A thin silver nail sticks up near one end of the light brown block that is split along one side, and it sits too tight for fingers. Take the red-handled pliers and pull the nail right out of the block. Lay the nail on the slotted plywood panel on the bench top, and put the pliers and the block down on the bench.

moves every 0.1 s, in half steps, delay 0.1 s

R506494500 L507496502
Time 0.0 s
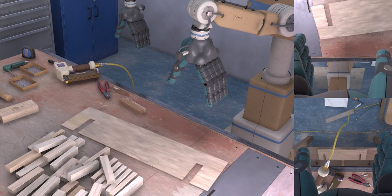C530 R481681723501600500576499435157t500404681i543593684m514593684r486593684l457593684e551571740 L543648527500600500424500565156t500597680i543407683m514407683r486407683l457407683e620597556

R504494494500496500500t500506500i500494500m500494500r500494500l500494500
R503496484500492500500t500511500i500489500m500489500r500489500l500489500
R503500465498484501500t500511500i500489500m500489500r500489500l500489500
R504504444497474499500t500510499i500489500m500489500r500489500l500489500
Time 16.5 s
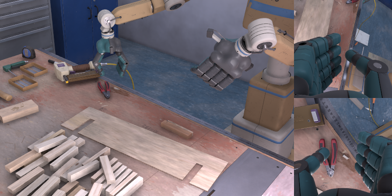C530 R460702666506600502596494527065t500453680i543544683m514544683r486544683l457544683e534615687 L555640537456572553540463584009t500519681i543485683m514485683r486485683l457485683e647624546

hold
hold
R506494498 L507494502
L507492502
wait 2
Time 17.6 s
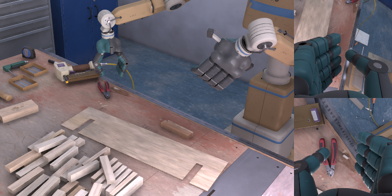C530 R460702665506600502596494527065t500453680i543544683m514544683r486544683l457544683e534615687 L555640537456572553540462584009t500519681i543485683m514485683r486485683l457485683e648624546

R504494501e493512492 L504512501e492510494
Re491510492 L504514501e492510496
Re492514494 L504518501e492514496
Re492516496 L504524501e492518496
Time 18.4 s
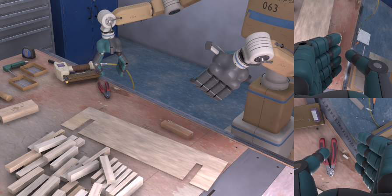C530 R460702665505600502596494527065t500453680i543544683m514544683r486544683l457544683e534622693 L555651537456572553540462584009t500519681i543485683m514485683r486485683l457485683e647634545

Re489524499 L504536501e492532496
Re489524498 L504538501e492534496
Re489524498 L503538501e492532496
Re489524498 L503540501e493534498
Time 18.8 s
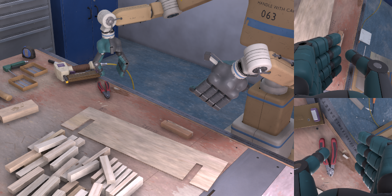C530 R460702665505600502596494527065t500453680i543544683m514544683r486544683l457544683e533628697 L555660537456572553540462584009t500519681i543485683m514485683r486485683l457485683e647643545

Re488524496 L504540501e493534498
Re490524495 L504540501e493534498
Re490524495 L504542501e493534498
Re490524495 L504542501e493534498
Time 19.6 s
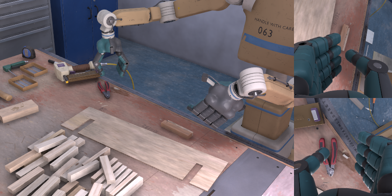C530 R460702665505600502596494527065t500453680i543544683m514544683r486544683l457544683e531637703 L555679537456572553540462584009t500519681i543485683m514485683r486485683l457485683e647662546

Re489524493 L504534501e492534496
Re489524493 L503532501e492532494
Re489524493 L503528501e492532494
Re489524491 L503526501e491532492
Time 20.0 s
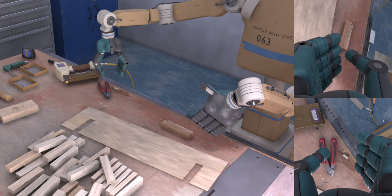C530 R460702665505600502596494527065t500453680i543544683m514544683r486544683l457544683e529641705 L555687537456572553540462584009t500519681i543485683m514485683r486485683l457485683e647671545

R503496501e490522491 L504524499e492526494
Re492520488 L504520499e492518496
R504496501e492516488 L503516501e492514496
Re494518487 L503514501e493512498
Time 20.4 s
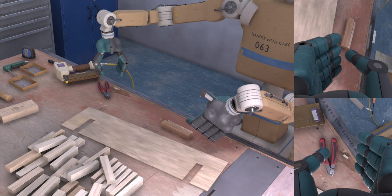C530 R460702665505600502596494527065t500453680i543544683m514544683r486544683l457544683e528643706 L555693537456572553540462584009t500519681i543485683m514485683r486485683l457485683e647678545

L503510501e493508498
L504506501e493502498
L504502501e493498498
hold
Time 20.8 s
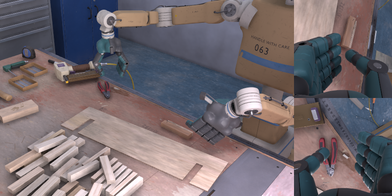C530 R460702665506600502596494527065t500453680i543544683m514544683r486544683l457544683e528645706 L555696537456572553540462584009t500519681i543485683m514485683r486485683l457485683e647682545

hold
R503512503499500498500
R504528505501500496500
R503536503503500495500
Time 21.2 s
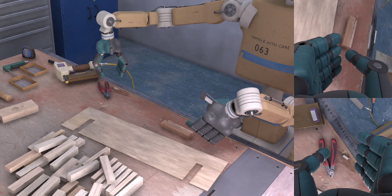C530 R460704665507600502596493527065t500453680i543544683m514544683r486544683l457544683e528645706 L555696537456572553540463584009t500519681i543485683m514485683r486485683l457485683e647682545

R503536501503500495500
R504528501
R506518500
R505512503
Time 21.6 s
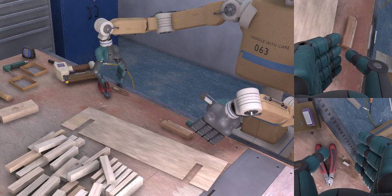C530 R460712665510599503596489527064t500454680i543544683m514544683r486544683l457544683e527651701 L555696537456572553539462584009t500519681i543485683m514485683r486485683l457485683e647682545

R503514501t500498500
R491506499500494500500
R484498497500488500500t500498500
R479500494500484500500
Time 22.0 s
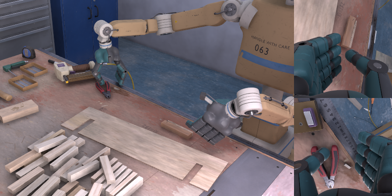C530 R458714665510599503595490530064t500454680i543544683m514544683r486544683l457544683e527652700 L555696537456572553539462584009t500519681i543485683m514485683r486485683l457485683e647682545

R476500491501482502500t500497500
R475500489501482502500t500496501
R477500487500482500500
R477500482501480502500t500495501
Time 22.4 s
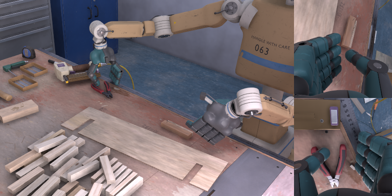C530 R452714663509600504590490543064t500455680i543544683m514544683r486544683l457544683e525653692 L555696537456572553539463584009t500519681i543485683m514485683r486485683l457485683e647682545

R480500477499480503500
R482500477499480503500t500495501
R486502477499480504500t500495501
R490502478499482504500t500495501
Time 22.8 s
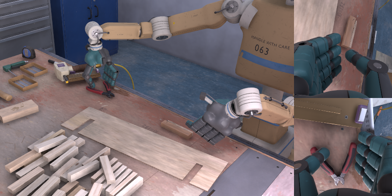C530 R446714659507600504583492556065t500454680i543544683m514544683r486544683l457544683e522651682 L555696537456572553539463584009t500519681i543485683m514485683r486485683l457485683e647682545

R495502480499486503500
R499502485499492503500t500495500
hold
hold
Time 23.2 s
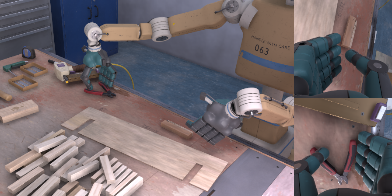C530 R444715655504600504578495563066t500453681i543544683m514544683r486544683l457544683e521651679 L555696537456572553539462584009t500519681i543485683m514485683r486485683l457485683e647682545

hold
R513498496501498497500t500505500i500495500m500495500r500495500l500495500
R521498489t500511500i500489500m500489500r500489500l500489500
R526500485501498497500t500512500i500488500m500488500r500488500l500488500
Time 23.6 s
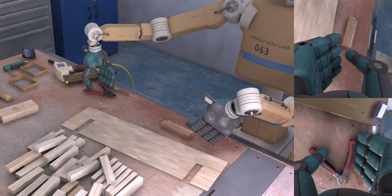C530 R445715655504600504577494564064t500452680i543542683m514542683r486542683l457542683e521652679 L555696537456572553539462584009t500519681i543485683m514485683r486485683l457485683e647682545

R527500487t500512500i500490500m500501500r500490500l500490500
R521500493501500497500t500505500i500495500r500495500l500495500
Rt500505500i500496500r500496500l500496500
Rt500501500i500499500m500499500r500499500l500499500
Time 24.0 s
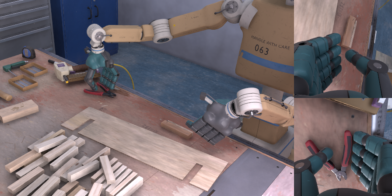C530 R448715652504600504576494564046t500462680i543534684m514534684r486534684l457534684e523654681 L555696537456572553540462584009t500519681i543485683m514485683r486485683l457485683e647682545

Rt500509498i500496499m500496499r500496499l500496499
R510500503t500518495i500492498m500492498r500492498l500492498
Rt500524492i500490497m500490497r500490497l500490497
Rt500518494i500493498m500493498r500493498l500493498
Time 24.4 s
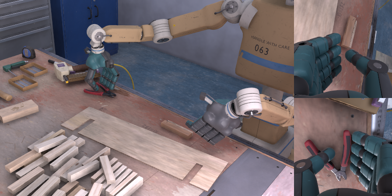C530 R449715652505600504576493564033t500470678i543529682m514529682r486529682l457529682e523654681 L555696537456572553540462584009t500519681i543485683m514485683r486485683l457485683e647682545

Rt500493503i500503502m500503502r500503502l500503502
Ri500505502m500506502
Ri500505502m500506502r500505502l500505502
R505496503m500502501
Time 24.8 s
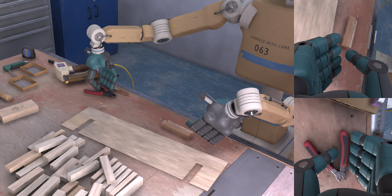C530 R449715652506600505576493564030t500474678i543529683m514529683r486529683l457529683e523654681 L555696537456572553540462584009t500519681i543485683m514485683r486485683l457485683e647682545

R506502504t500493502m500501500
R506506504t500494502
Rt500493502
Rt500493502
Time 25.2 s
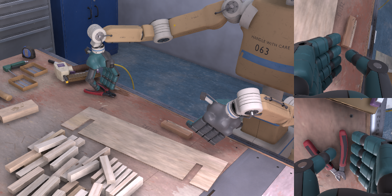C530 R449715652505600504576493564034t500470679i543530683m514530683r486530683l457530683e523654682 L555696537456572553540462584009t500519681i543485683m514485683r486485683l457485683e647682545

Rt500492502
hold
Rt500500501i500496500m500496500r500496500l500496500
Rt500507501i500491500m500491500r500491500l500491500
R503508503t500510501i500488500m500488500r500488500l500488500
Rt500510501i500488500m500488500r500488500l500488500
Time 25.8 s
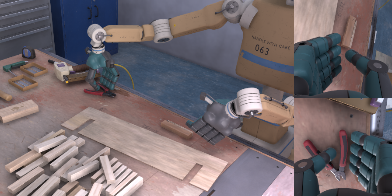C530 R449715652505600504576494564030t500471679i543527683m514527683r486527683l457527683e523654682 L555696537456572553539462584009t500519681i543485683m514485683r486485683l457485683e647682545

Rt500504501i500498500m500501500r500498500l500498500
Rt500504498i500501499m500501499r500501499l500501499
Rt500512494i500498498m500498498r500498498l500499498
Rt500521490i500493497m500493497r500493497l500493497
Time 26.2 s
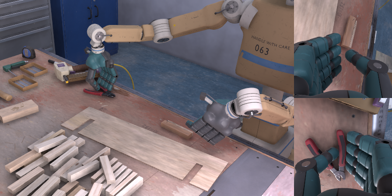C530 R448715652504600503576495565018t500476680i543520683m514520683r486520683l457520683e523654682 L555696537456572553539462584009t500519681i543485683m514485683r486485683l457485683e647682545

Rt500519491i500493497m500493497r500493497l500493497
R510504505t500518492i500491497m500491497r500491497l500491497
Rt500517493
hold
hold
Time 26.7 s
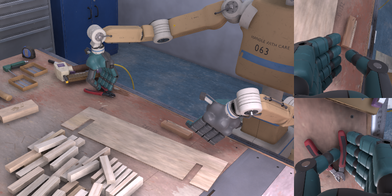C530 R449716652505600504576493564013t500480677i543518682m514519682r486518682l457518682e523655682 L555696537456572553540462584009t500519681i543485683m514485683r486485683l457485683e647682545

R508504504
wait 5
R508492504
R510478503
R510466499
R516464492500502500500
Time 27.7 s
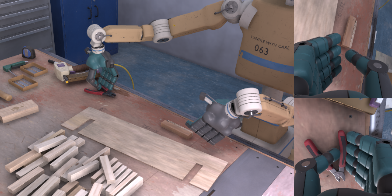C530 R449715653506600505576493564013t500480678i543518682m514518682r486518682l457518682e523654682 L555696537456572553539462584009t500519681i543485683m514485683r486485683l457485683e647682545

R532476475497502497500
R543490458496504495500t500511496i500495499m500495499r500495499l500495499
R552496449496504493500
R557496445494504494500t500489508i500503503m500503503r500503503l500503503
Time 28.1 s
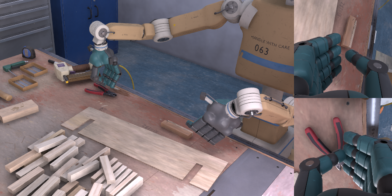C530 R455710647507600503578493563000t500494672i543511680m514511680r486511680l457511680e523655684 L555696537456572553540462584009t500519681i543485683m514485683r486485683l457485683e647682545

R559494444494506494500t500492505i500504502m500504502r500504502l500504502
R560492446493506492500t500501501i500500501m500500501r500500501l500500501
R557490449493504492500t500493503i500503501m500503501r500503501l500503501
R554492452496504493500t500501500i500499500m500499500r500499500l500499500
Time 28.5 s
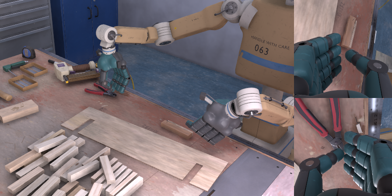C530 R467710635511599499580492560000t500489677i543513682m514513682r486513682l457513682e526659684 L555696537456572553540462584009t500519681i543485683m514485683r486485683l457485683e647682545

R542494462496504495500t500493504i500501501m500501501r500501501l500501501
R530496475496502495500t500499501
R517496488t500504499i500498500m500498500r500498500l500498500
Rt500497502i500500501m500500501r500500501l500500501
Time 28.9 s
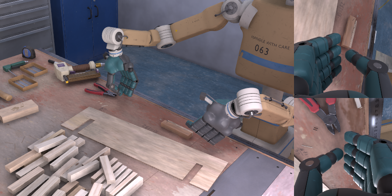C530 R476709626515599496581490558001t500487678i543514683m514514683r486514683l457514683e527662683 L555696537456572553540462584009t500519681i543485683m514485683r486485683l457485683e647682545

Rt500500501i500499500m500499500r500499500l500499500
Rt500495503i500501501m500501501r500501501l500501501
R503496501
Rt500497501
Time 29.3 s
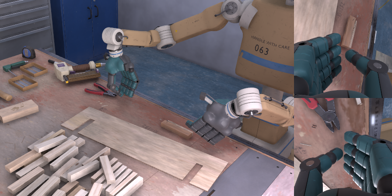C530 R477709626516599495581490558003t500485680i543513683m514513683r486513683l457513683e527663683 L555696537456572553540462584009t500519681i543485683m514485683r486485683l457485683e647682545

R503498501
hold
hold
R503496501
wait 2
R488494515501498502500t500494500i500505500m500505500r500505500l500505500
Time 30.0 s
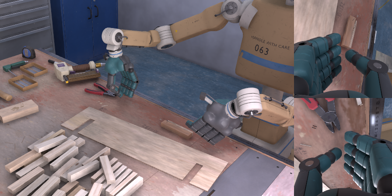C530 R476709626516599495581490558005t500484680i543514684m514514684r486514684l457514684e527663683 L555696537456572553540462584009t500519681i543485683m514485683r486485683l457485683e647682545

R472494530504496505500t500489500i500511500m500511500r500511500l500511500
R455494549505494509500t500486500i500513500m500513500r500513500l500513500
R445494561508494510500i500510500m500510500r500510500l500510500
R438494567508492510500
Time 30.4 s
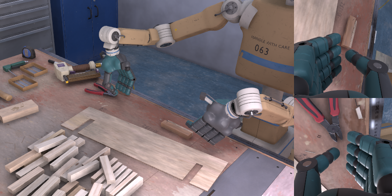C530 R470709632513599498579491560020t500477680i543522684m514522684r486522684l457522684e526660684 L555696537456572553539462584009t500519681i543485683m514485683r486485683l457485683e647682545

R438496567508492510500
R443498562507494508500
R450498551504496507500
R460498539
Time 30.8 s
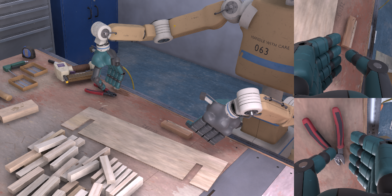C530 R456709646508600504576492564032t500470680i543527684m514527684r486527684l457527684e523655683 L555696537456572553539463584009t500519681i543485683m514485683r486485683l457485683e647682545

R472498529
R488498515
R499496504
hold
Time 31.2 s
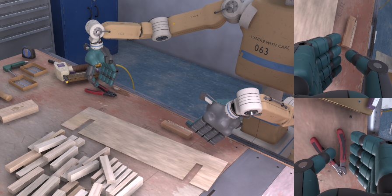C530 R448710653507600504576492565033t500469681i543527684m514527684r486527684l457527684e522651681 L555696537456572553539462584009t500519681i543485683m514485683r486485683l457485683e647682545

hold
hold
hold
R506494500
hold
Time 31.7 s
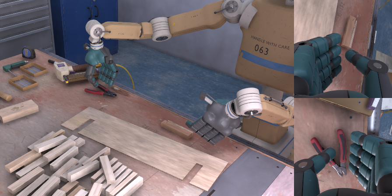C530 R448710653506600505576492565033t500469681i543527684m514527684r486527684l457527684e522652681 L555696537456572553540462584009t500519681i543485683m514485683r486485683l457485683e647682545

hold
hold
R504504501500496500500
R504514499500490500500
R504518499
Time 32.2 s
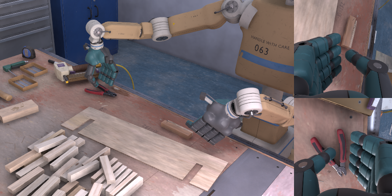C530 R448710653506600505575492566033t500469680i543527684m514527684r486527684l457527684e522652681 L555696537456572553540462584009t500519681i543485683m514485683r486485683l457485683e647682545

R504514499
R504506501499498503500
hold
hold
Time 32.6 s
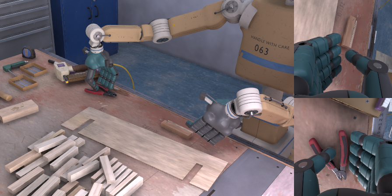C530 R448715652505600505572493569033t500469680i543527684m514527684r486527684l457527684e522654680 L555696537456572553539462584009t500519681i543485683m514485683r486485683l457485683e647682545

hold
R506498500
R507502502
hold
